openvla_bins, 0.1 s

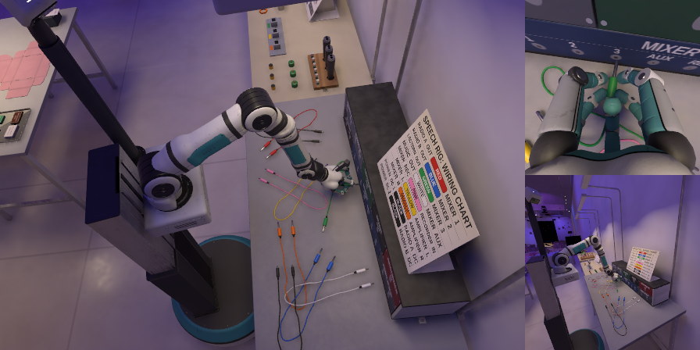R 347 38 1504, 75 26 61, -41 91 10, 22, tips 0 -25 147, 24 -8 147, 4 11 143, 12 -17 93, -17 -4 146. Base. Camera 2225, -13 -53 -84

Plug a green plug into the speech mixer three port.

128 128 128 128 128 128 30 128 128 128 128 128 128 128 128 128 128 128 128 128 128 128 128 128 128
